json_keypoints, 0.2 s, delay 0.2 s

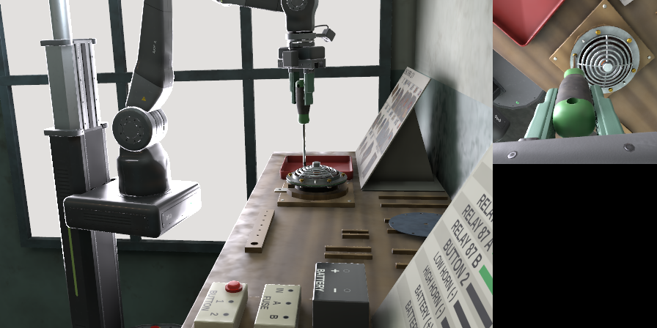R 519 -7 223, 1 1 -100, 89 -46 0, 31. Base. Camera 893 -1253 378, -38 90 -23, 93 38 -4
{"arm": {"points": [518.5, -8.0, 343.4, 496.6, 4.8, 223.3, 542.1, -19.1, 223.5]}, "base": [0.0, 0.0, 0.000]}

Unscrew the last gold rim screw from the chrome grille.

{"arm": {"points": [521.3, -8.4, 339.2, 502.8, -16.8, 219.2, 540.7, -0.3, 219.3]}, "base": [0.1, -0.1, 0.000]}
